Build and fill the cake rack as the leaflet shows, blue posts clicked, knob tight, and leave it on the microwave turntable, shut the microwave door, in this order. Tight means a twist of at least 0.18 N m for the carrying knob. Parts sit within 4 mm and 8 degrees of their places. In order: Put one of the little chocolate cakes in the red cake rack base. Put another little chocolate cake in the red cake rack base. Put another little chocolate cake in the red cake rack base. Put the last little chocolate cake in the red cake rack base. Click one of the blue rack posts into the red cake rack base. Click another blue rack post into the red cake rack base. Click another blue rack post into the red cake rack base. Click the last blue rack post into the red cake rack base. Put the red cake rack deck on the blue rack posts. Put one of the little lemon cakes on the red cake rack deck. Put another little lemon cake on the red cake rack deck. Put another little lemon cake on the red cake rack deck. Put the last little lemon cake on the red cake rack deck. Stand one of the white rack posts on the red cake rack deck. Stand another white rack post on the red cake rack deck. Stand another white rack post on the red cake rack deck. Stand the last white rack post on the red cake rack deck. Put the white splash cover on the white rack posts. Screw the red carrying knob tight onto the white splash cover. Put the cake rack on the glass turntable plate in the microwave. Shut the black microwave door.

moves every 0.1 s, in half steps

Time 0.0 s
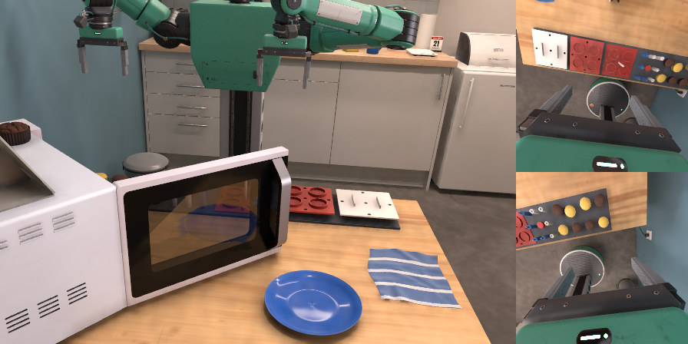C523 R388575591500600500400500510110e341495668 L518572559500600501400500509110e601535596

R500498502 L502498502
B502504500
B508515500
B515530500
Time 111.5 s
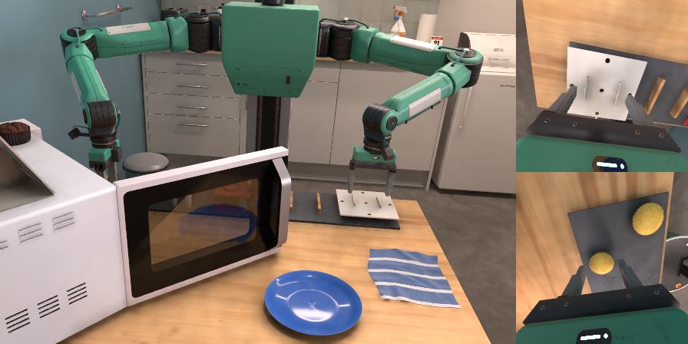C523 R396649550500600500509500600062e358561629 L582642546500600500400500508094e654561600

R502530500
R502522502
R500510502
hold
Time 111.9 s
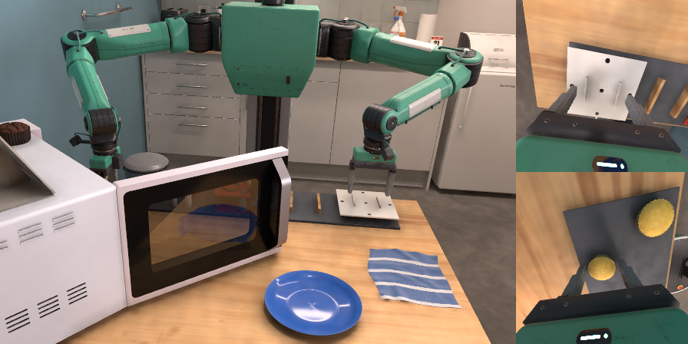C523 R396653550500600500509500600062e359563628 L582642546500600500400500508094e654561600

hold
R502498502500500500476
hold
hold
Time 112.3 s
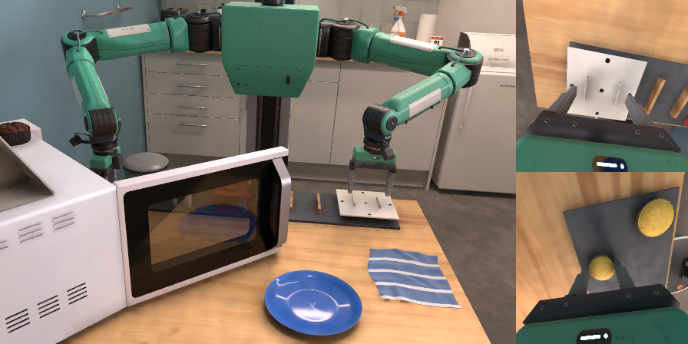C523 R397653550500600500509500600045e359563628 L582642546500600500400500508094e654561600

hold
R500496502
R502484502
R510468500e500482496
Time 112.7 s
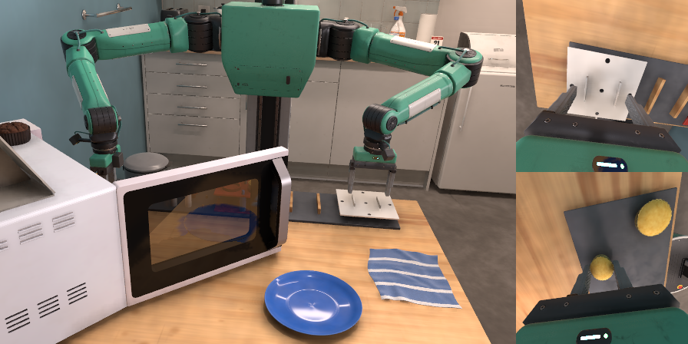C523 R397652550500600500509500600041e359563628 L582642546500600500400500508094e654561600

R536456499498500500497e505484486
R566450500e511488476
R586458501e521492459
R596466499
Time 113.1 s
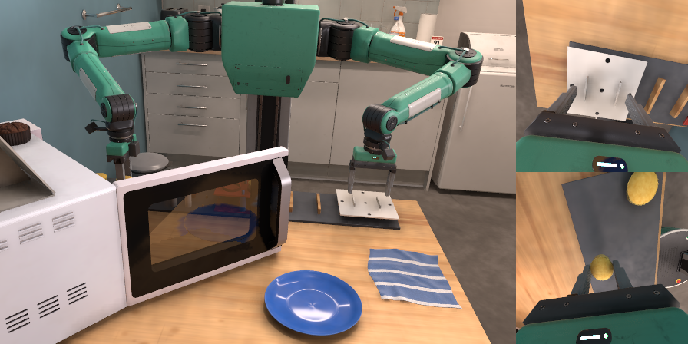C523 R411643549500600500509500600040e360560624 L582642546500600500400500508094e654560600

R600470496
R600474496
R602476498
R602478498
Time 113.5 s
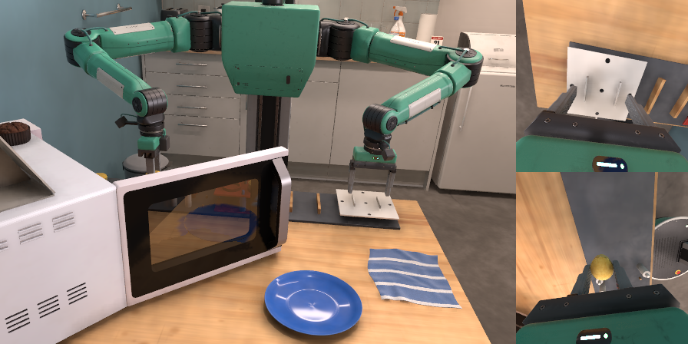C523 R433637548500600500509500600040e367560613 L582642546500600500400500508094e654560600

R602482498
R602484496e556496434
R602486498
R602486498500500500500
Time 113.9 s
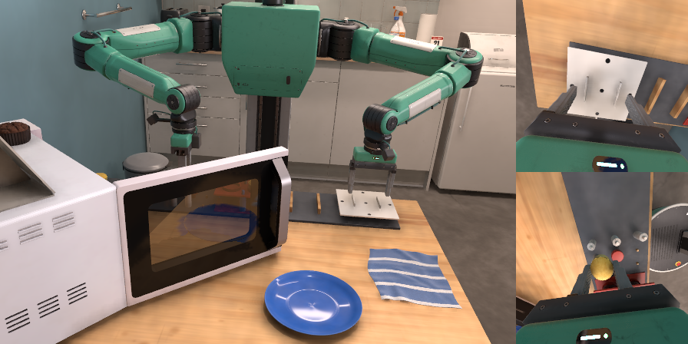C523 R455634547500600500509500600040e378559600 L583642546500600500400500508094e654561600

R602488498
R602488496
R598492498
R592496499
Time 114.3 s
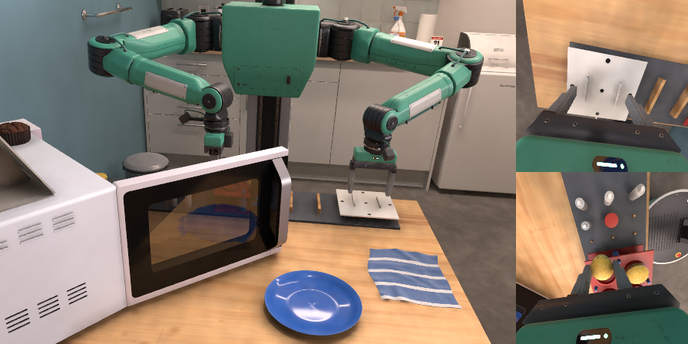C523 R477633546500600500509500600040e392561588 L583642546500600500400500508094e654561600

R570498499
R544498500
R518498501
R504498502
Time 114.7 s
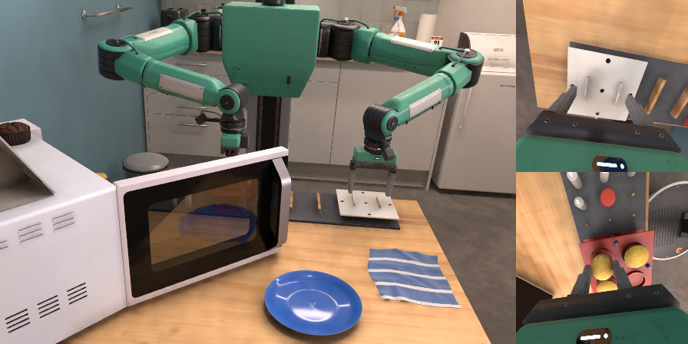C523 R485633545500600500509500600040e401562583 L583642546499600500400499508094e654561600

hold
hold
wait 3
R496498502
hold
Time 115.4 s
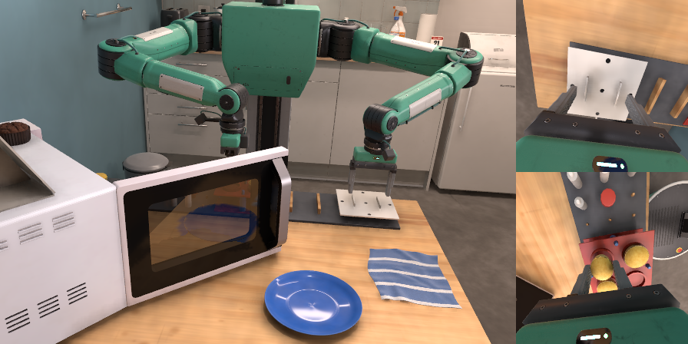C523 R485633545500600500509500600040e401562583 L583642546499600500400499508094e654561600

hold
hold
R500508502
R500516502
R500520504
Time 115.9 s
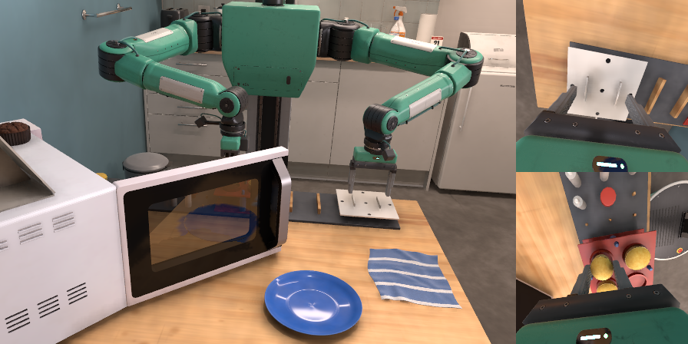C523 R485635545500600500509500600040e401563583 L583642546499600500400499508094e654561600

R500520502
R500520502500500500500
R500516502
R498508502
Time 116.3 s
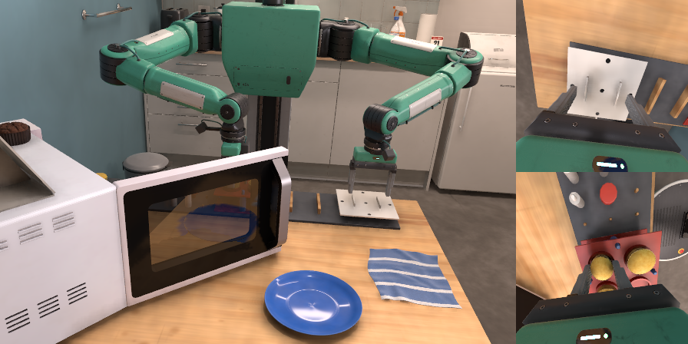C523 R486639546500600500509500600040e402565583 L583642546499600500400499508094e654561600

hold
hold
hold
R498498500500500500513
hold
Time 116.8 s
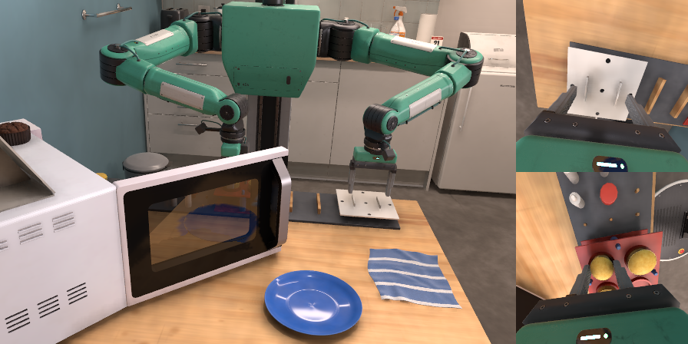C523 R485639545500600500509500600053e402565583 L583642546499600500400499508094e654561600

R500498502
hold
R498490502
R498474502e500484498
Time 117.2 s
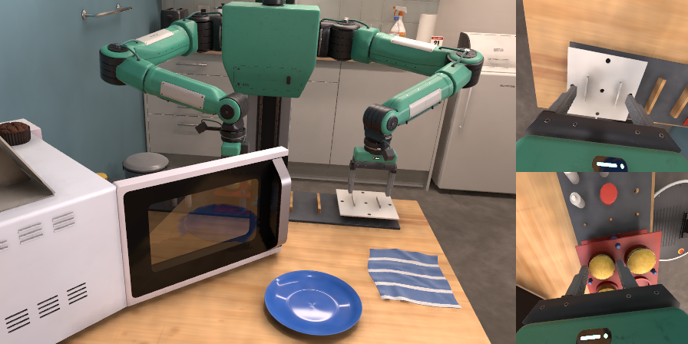C523 R485638545500600500509500600053e402565583 L583642546499600500400499508094e654561600

R494450504500500500509e492470500
R484428507e484460505
R460436511
R427472521
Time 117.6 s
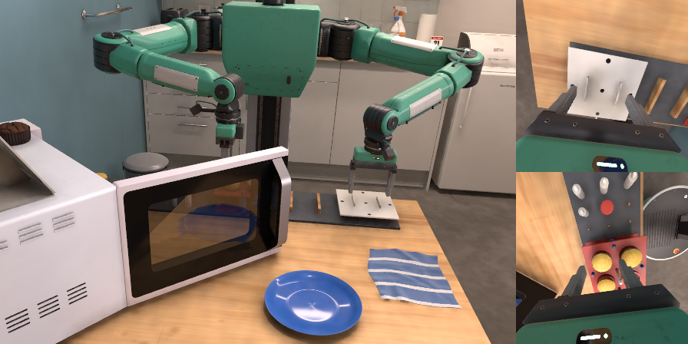C523 R480626547500600500509500600062e397558584 L583642546499600500400499508094e654560600

R403506528
R395518530
R397520530
R399520530
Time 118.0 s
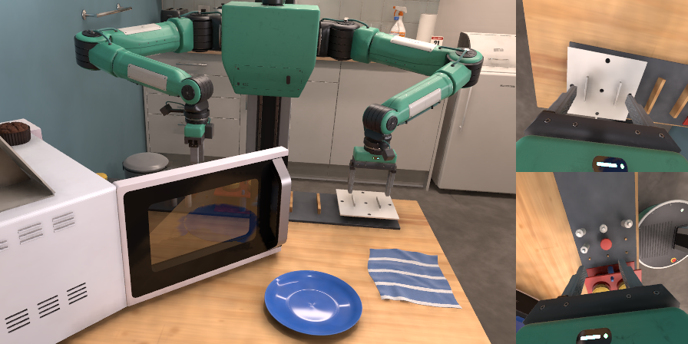C523 R458630553500600500509500600062e380558597 L583642546499600500400499508094e654560600

R399518528
R397518528e440496570
R399518528
R399518528
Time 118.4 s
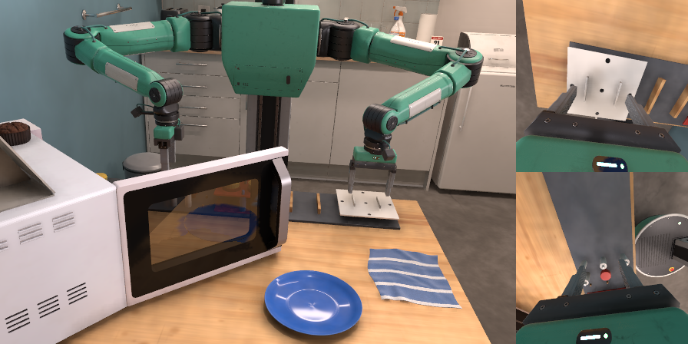C523 R436634559500600500509500600062e367558614 L583642546499600500400499508094e654560600

R399520530
R397520530
R399518528
R399518528
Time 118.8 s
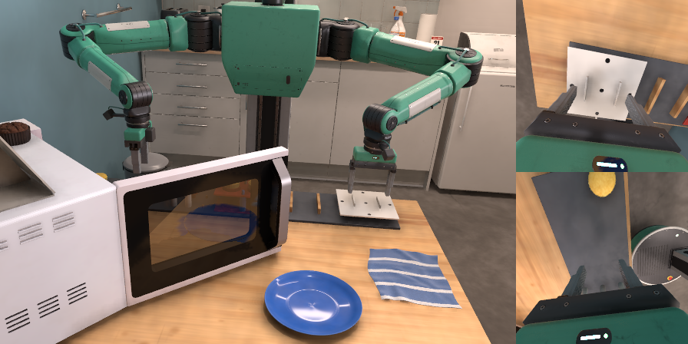C523 R414638565500600500509500600062e357558631 L582642546500600500400500508094e654560600

R399518528
R399518528e476492569
R401518528e482488561
R403518527
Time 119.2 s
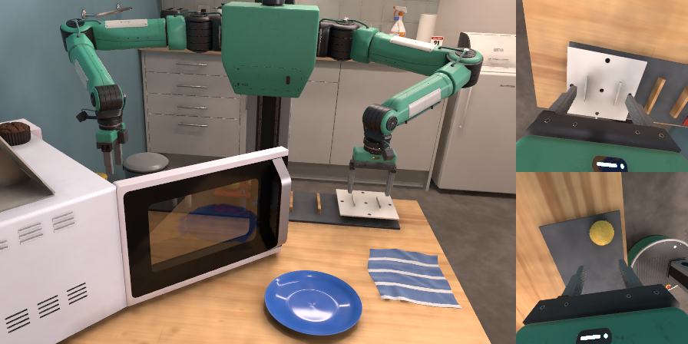C523 R393643571500600500508500600062e352557647 L582642546500600500400500508094e654561600

R419514523
R443510516
R468504509
R488500504
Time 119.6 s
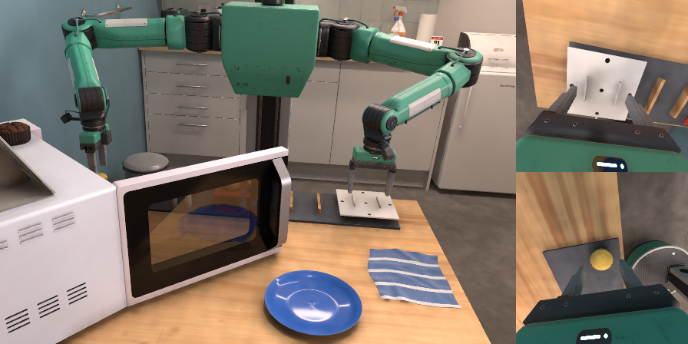C523 R382645574500600500509500600062e350557655 L582642546500600500400500508094e654561600

R498498502
hold
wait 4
R504496500
hold
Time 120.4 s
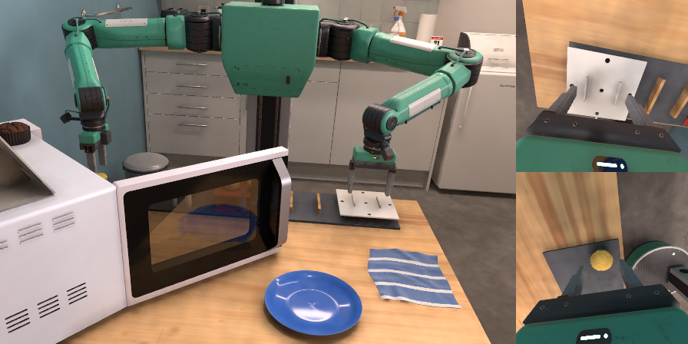C523 R382645574500600500509500600062e350557655 L582642546500600500400500508094e654561600

hold
hold
R500508502
R500518502
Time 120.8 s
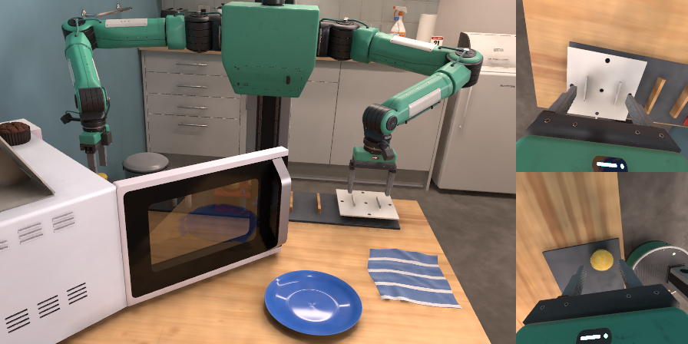C523 R382646574500600500508500600062e350557655 L582642546500600500400500508094e654561600

R500528502
R500532502498500498500
R498530502
R498522502
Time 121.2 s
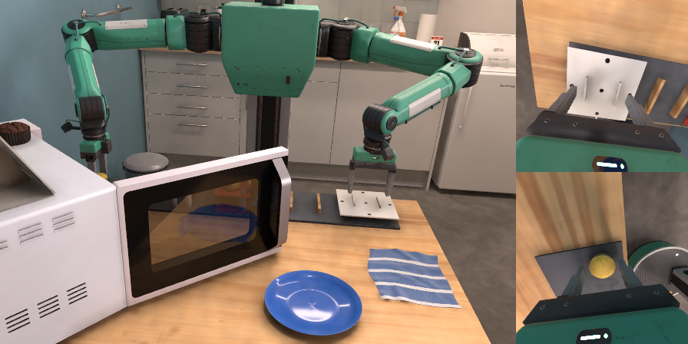C523 R382653574500600500508500600062e351558653 L582642546500600500400500508094e654561600

R500510502
hold
hold
R502498502500500500475
hold
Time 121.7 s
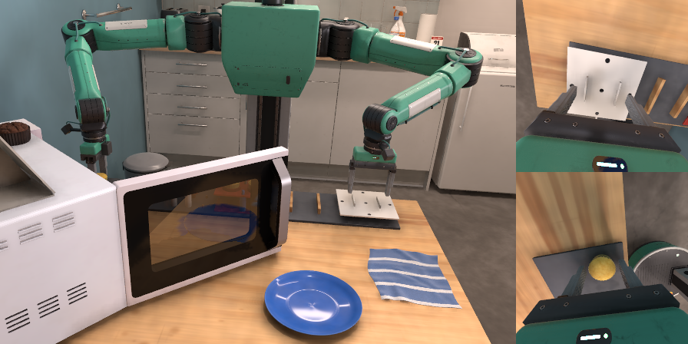C523 R382653574500600500508500600061e351559653 L582642546500600500400500508094e654561600

hold
hold
R502490500
R506474500
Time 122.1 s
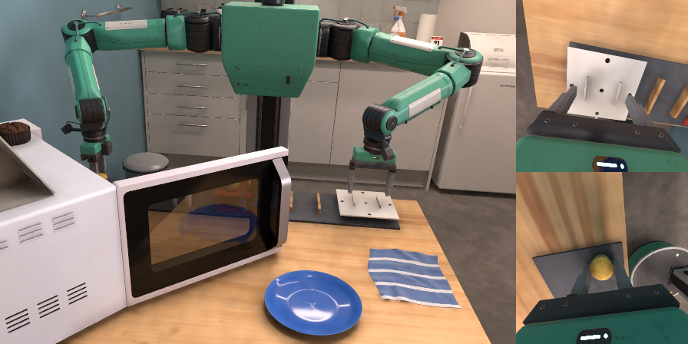C523 R382653574501600500508500600041e351559653 L582642546500600500400500508094e654561600

R526460499
R560452498
R590454495
R602462492e512500448
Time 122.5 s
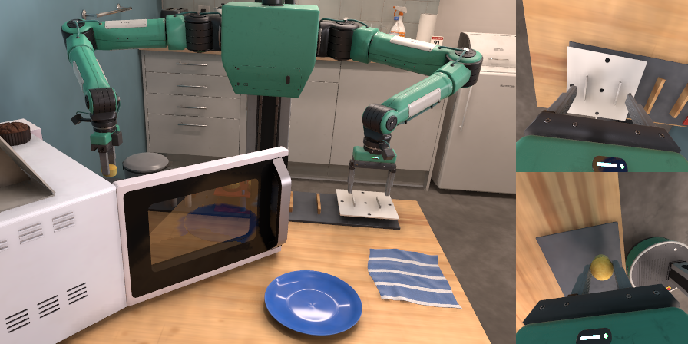C523 R393644573501600500509500600040e351558650 L582642546500600500400500508094e654561600

R606470492e516500437
R608474492e520502431
R608474494500500500500e523502427
R608474494e529500421
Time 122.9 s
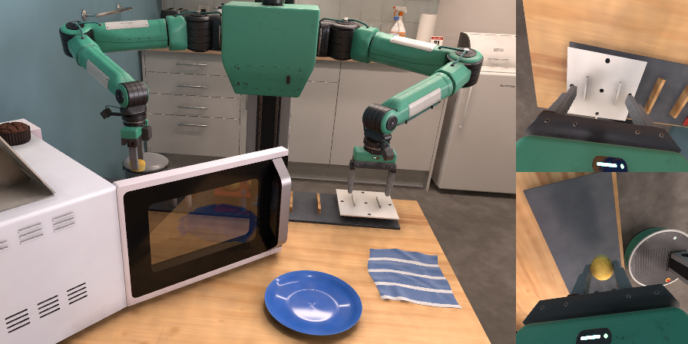C523 R416638570500600500509500600040e355558637 L582642546500600500400500508094e654560600

R608474492
R608474492
R608476494
R606476494
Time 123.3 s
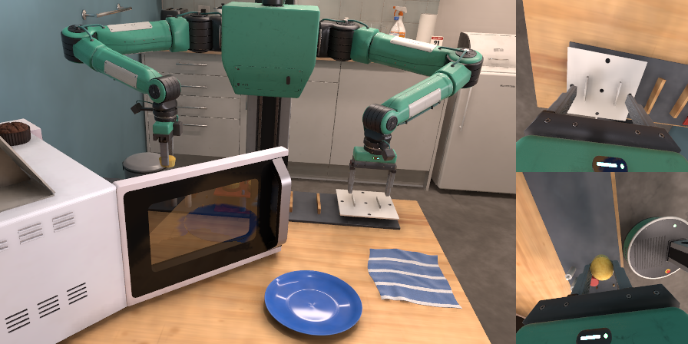C523 R439633568500600500509500600040e363559619 L582642546500600500400500508094e654561600

R606474492500500500500e559496414
R606472492e569496413
R608474492e571494417
R608476492
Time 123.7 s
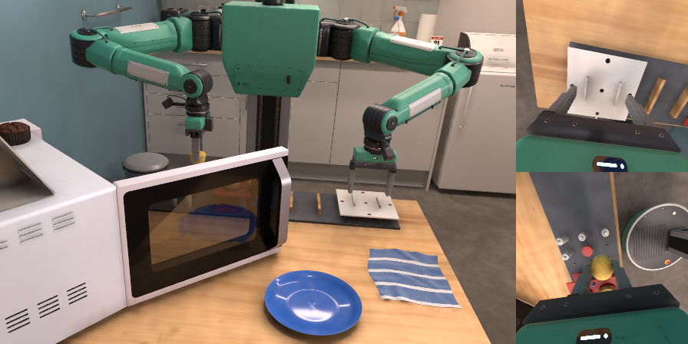C523 R462628566500600500509500600040e377558601 L583642546500600500400500508094e654560600

R606474492
R606474494
R606476492
R608480492
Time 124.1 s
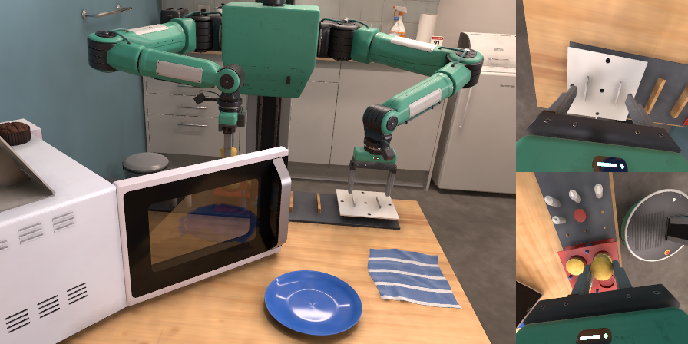C523 R485623564500600500509500600040e395557586 L583642546500600500400500508094e654561600

R598500492
R582534495
R556554498e557530478
R530550501
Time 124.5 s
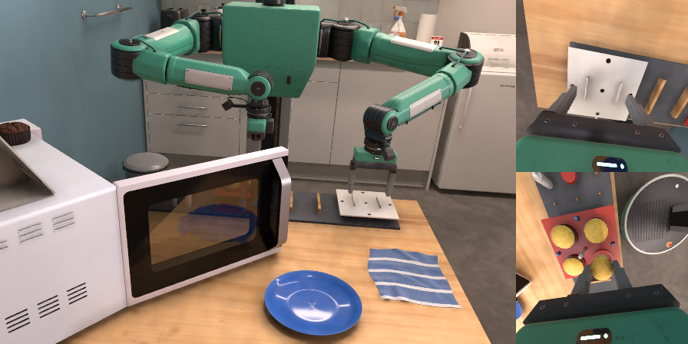C523 R503629562500600500509500600040e412561577 L583642545499600500400499508094e654561600

R510532502
R500514502
hold
hold
hold
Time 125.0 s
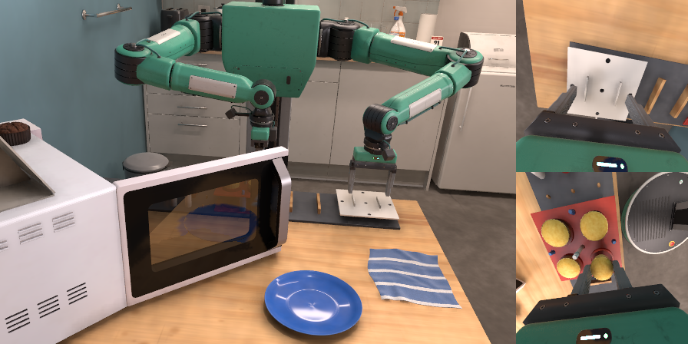C523 R505633562500600500509500600040e414563577 L583642546499600500400499508094e654560600

hold
hold
hold
R496498502
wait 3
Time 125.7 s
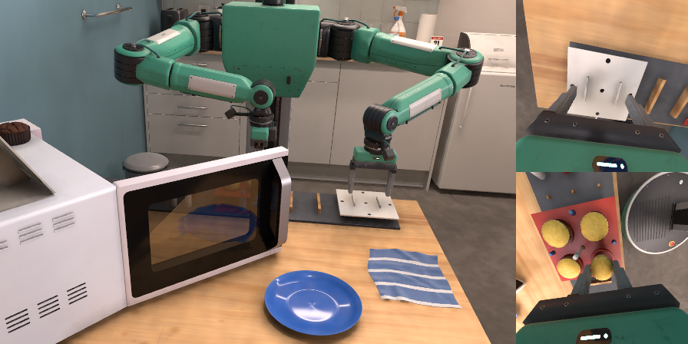C523 R505633562500600500509500600040e414563577 L583642546499600500400499508094e654560600

R498508502
R500516502
R500520502
R500520502
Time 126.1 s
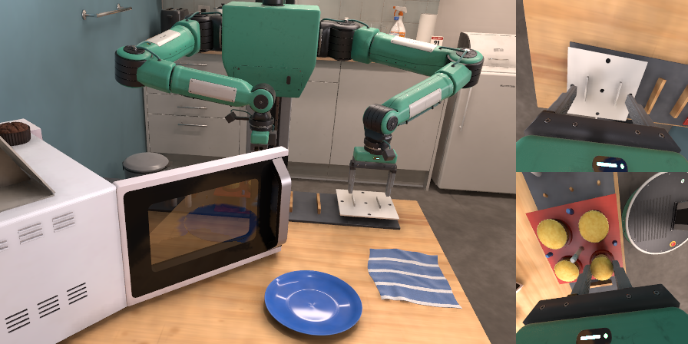C523 R505636562500600500509500600040e414565577 L583642546499600500400499508094e654560600

R500518502
R498516502
R498508502
hold
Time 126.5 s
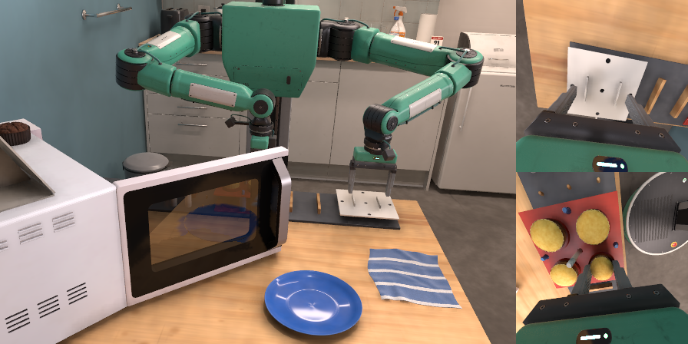C523 R505639562500600500509500600040e414567577 L583642546499600500400499508094e654560600

hold
R500498502500500500514
hold
hold
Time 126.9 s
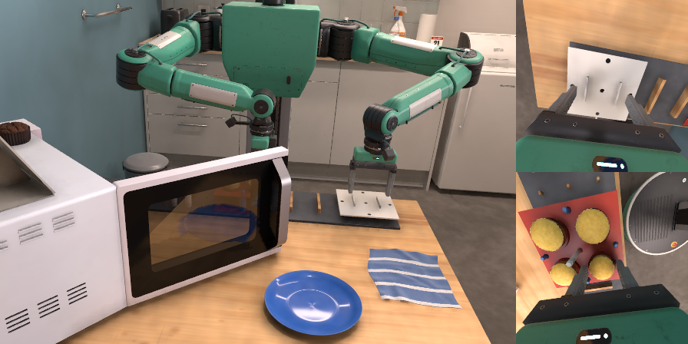C523 R505639562500600500509500600054e415567577 L583642546499600500400499508094e654560600

hold
R498490502
R498472502
R488448498500500500475
R474426491
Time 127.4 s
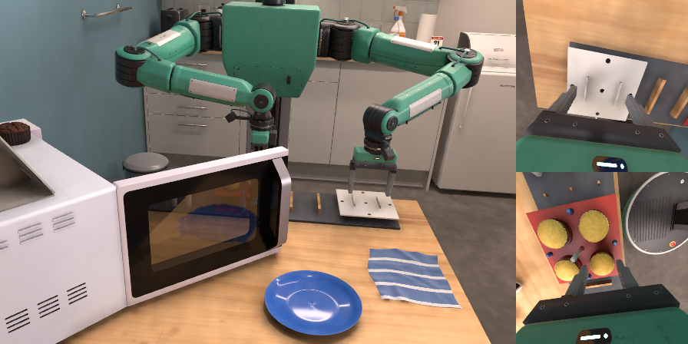C523 R504634562500600500509500600053e413564577 L583642545499600500400499508094e654560600

R449432482
R419460469
R401490462
R394510460
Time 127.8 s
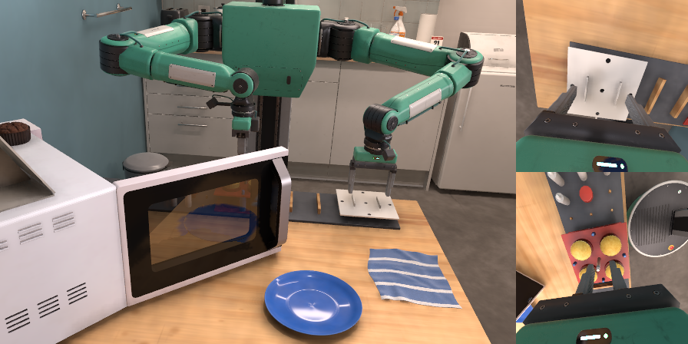C523 R489625555500600500509500600029e400558583 L583642546499600500400499508094e654560600

R399526462e433502540
R403538463
R407544463
R409548465
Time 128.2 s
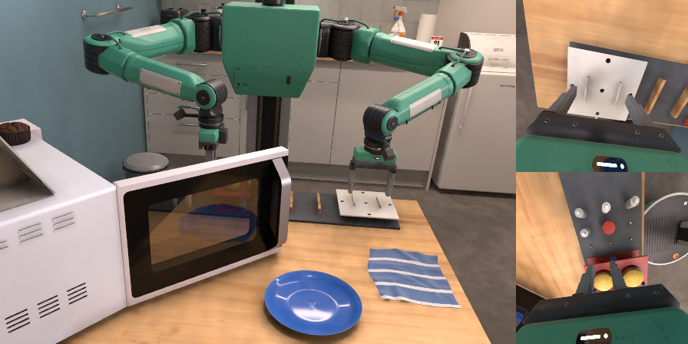C523 R468632547500600500509500600029e388560591 L583642546499600500400499508094e654561600

R421540469
R443528478
R470514489
R488504496
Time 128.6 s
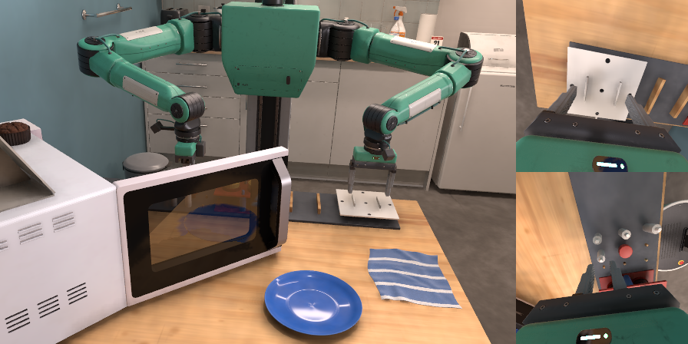C523 R455639542500600500509500600029e382563596 L583642546500600500400500508094e654561600

hold
hold
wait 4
R502500502
hold
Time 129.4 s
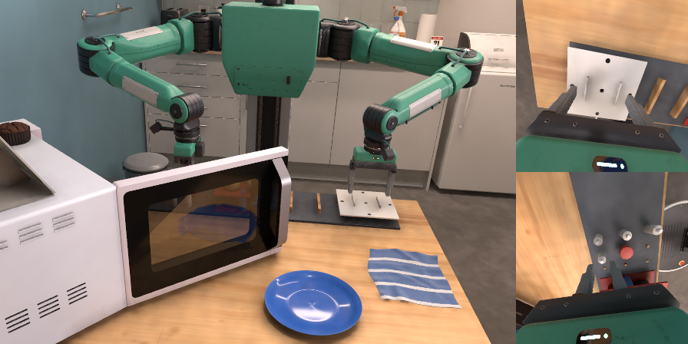C523 R455639542500600500509500600029e382563596 L583642546500600500400500508094e654561600

hold
R498498502
hold
R498500502
R498510502
R496522502
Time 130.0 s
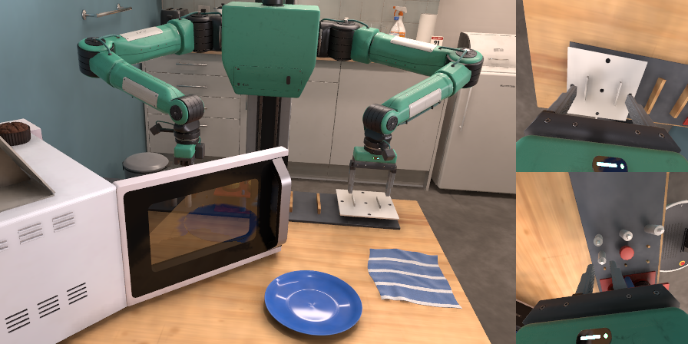C523 R455641542500600500509500600029e382563596 L583642546499600500400499508094e654561600

R496532502
R496538502
R498536502
R500526502
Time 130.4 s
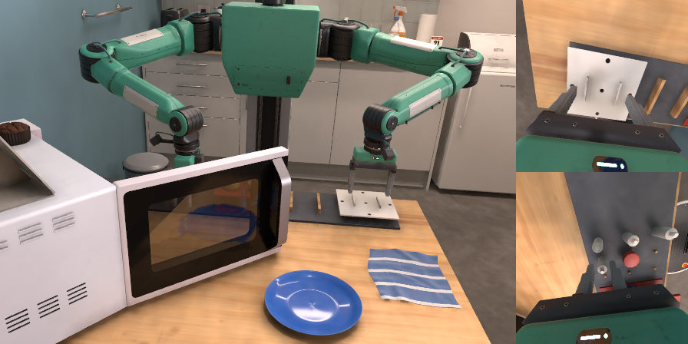C523 R455649542500600500509500600029e383567596 L583642546500600500400500508094e654561600

R500512502
hold
R498500502
R498500502500500498471
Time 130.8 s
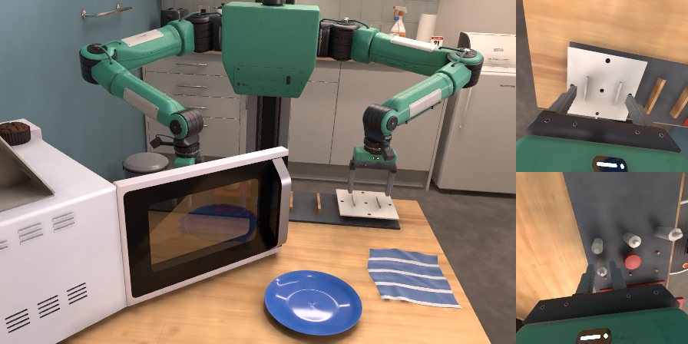C523 R455650542500600500509500600027e383568596 L583642546500600500400499508094e654561600

hold
R500498502500500500500
hold
R500494502
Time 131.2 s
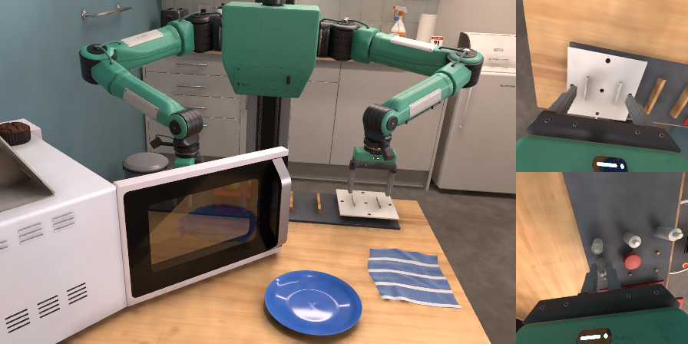C523 R455650542500600500509500600017e383568596 L583642546500600500400500508094e654561600

R498482502
R502464502
R516438499e508468488
R536420497
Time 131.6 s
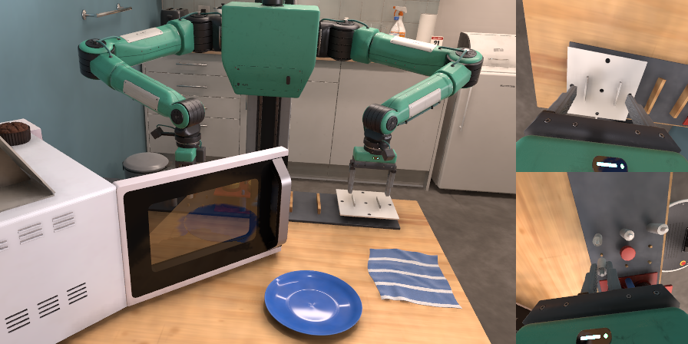C523 R457640542500600500509500600017e383565596 L582642546500600500400500508094e654561600

R560420494
R578432493
R592446491
R596460489
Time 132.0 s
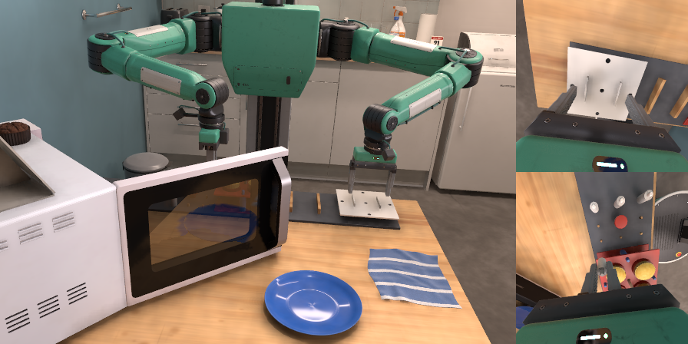C523 R474627539500600500509500600017e393559587 L583642546500600500400500508094e654561600

R598478489
R594498491
R566518496
R532524499
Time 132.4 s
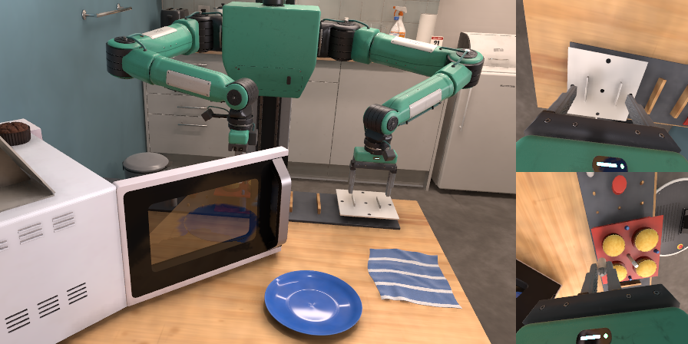C523 R491628537500600500509500600017e408560579 L583643545499600500400499508094e654561600

R506518500
hold
R498500502
hold
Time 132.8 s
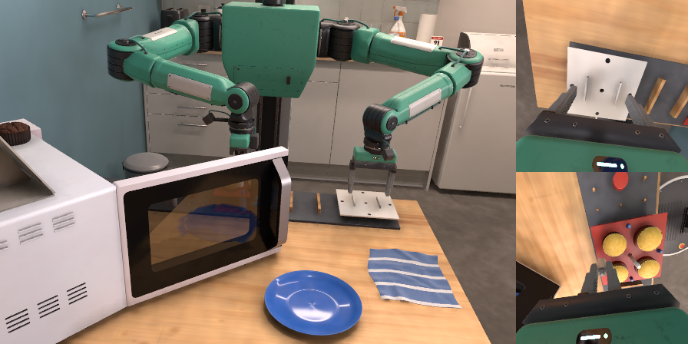C523 R492630537500600500509500600017e409561579 L583642546499600500400499508094e654561600

hold
hold
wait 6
R502502502
R504504500
